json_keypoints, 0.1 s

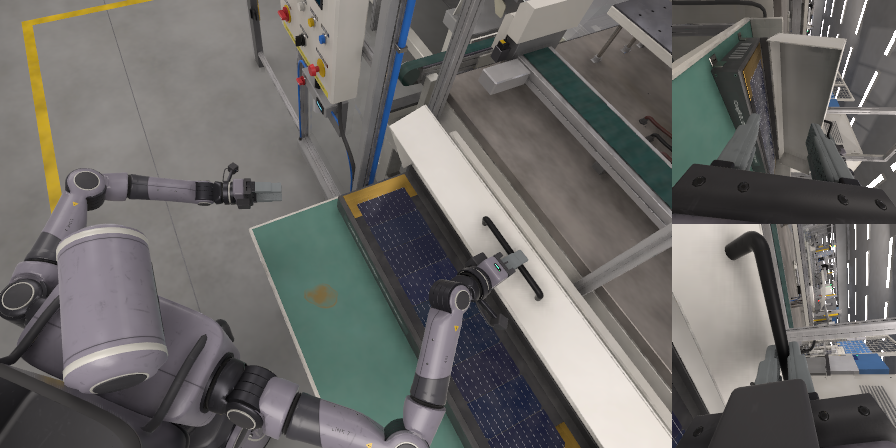R 494 -670 399, 75 -62 -23, 16 -17 97, 14. L 584 -50 179, 42 -91 -4, -15 -12 98, 56. Camera 12 -389 1186, 47 12 -88, 35 -94 5
{"right": {"points": [403.3, -595.9, 426.9, 490.8, -667.1, 382.7, 496.3, -672.7, 415.7]}, "left": {"points": [534.1, 58.9, 184.5, 578.5, -54.4, 216.6, 590.2, -45.4, 141.8]}}

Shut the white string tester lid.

{"right": {"points": [365.5, -560.7, 416.4, 449.4, -630.0, 363.7, 456.3, -636.6, 391.4]}, "left": {"points": [532.6, 59.4, 185.4, 577.0, -53.9, 217.7, 588.9, -44.9, 142.9]}}
